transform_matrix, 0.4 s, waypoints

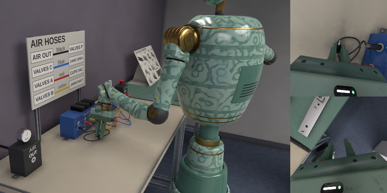R 338 -428 149, 30 -16 -94, -17 -98 11, 34. L 285 462 23, -13 25 -96, 90 44 -1, 14. Base. Camera -710 1078 625, 71 -63 -32, -65 -76 6
right matrix: 0.938 -0.170 0.302 0.338 -0.127 -0.979 -0.157 -0.428 0.323 0.109 -0.940 0.149; gripper: 0.034
left matrix: -0.420 0.898 -0.131 0.285 0.862 0.440 0.252 0.462 0.284 -0.007 -0.959 0.023; gripper: 0.014
base: 0.000 0.000 0.000

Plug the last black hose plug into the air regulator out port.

right matrix: 0.938 -0.170 0.302 0.338 -0.127 -0.979 -0.158 -0.428 0.322 0.110 -0.940 0.149
left matrix: -0.420 0.898 -0.133 0.277 0.862 0.440 0.253 0.471 0.285 -0.008 -0.958 0.017; gripper: 0.029
